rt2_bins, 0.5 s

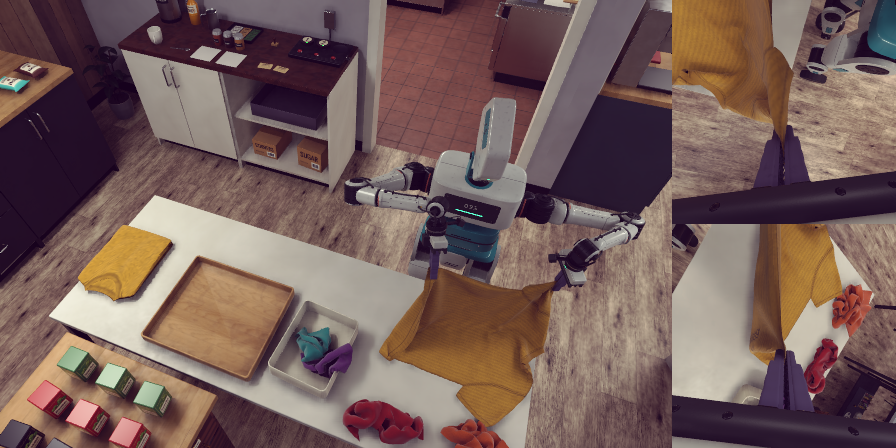R 430 -59 351, 38 18 -91, 83 37 42, 3. L 236 378 234, -7 -3 -100, -91 -41 8, 3. Base. Camera 1392 -44 1721, -59 -23 -77, -36 93 -1

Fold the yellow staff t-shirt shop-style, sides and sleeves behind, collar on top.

0 82 106 108 118 147 117 255 96 119 119 113 160 116 255 128 128 128
